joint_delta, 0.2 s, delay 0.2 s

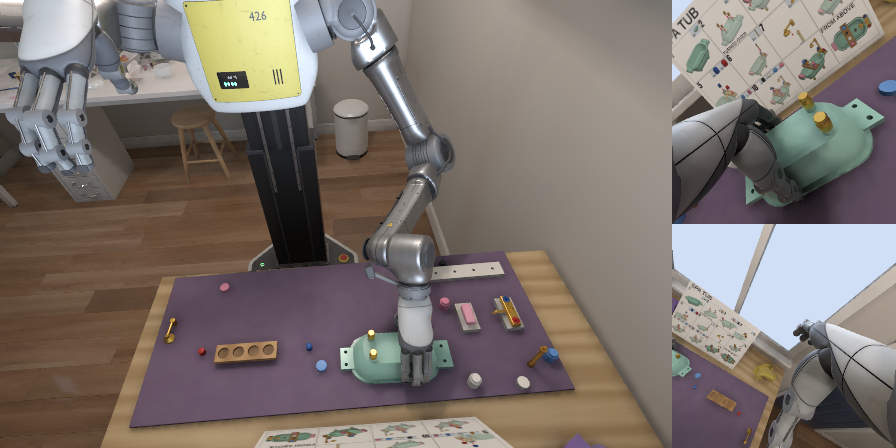R joints 96 55 -52 107 -103 100 -111, 555 -90 568, 0 0 -100, 100 0 0, 104, tips 6 -39 115, 25 142 112, 7 143 112, -12 143 108. L joints 16 33 -31 95 14 -60 38, 633 294 38, 0 0 -100, -100 3 0, 94, tips 10 3 134, 25 -105 136, 6 -108 135, -11 -109 132. Torso joints 842. Base. Camera 947 163 780, -69 1 -72, 6 100 -5

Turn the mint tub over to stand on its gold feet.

Rt500500500i500499500m500500500r500500500 L500500500500500500500490t500497500i500504500m500509500r500507500 B500500500
